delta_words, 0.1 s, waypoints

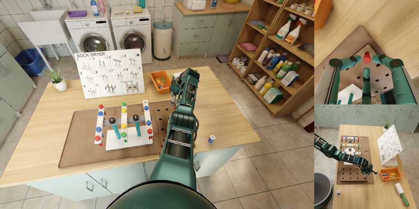R 117 637 583, -1 100 0, 48 0 -88, 32, tips 0 -25 152, 21 12 152, -21 12 152. Base. Head 5 49. Camera 1594, 0 75 66, 100 0 0

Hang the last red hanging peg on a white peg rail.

R right 1 down 18 near 1 tipaway 0 close 3t500503500i498499500m502499500 B500500500 E505501
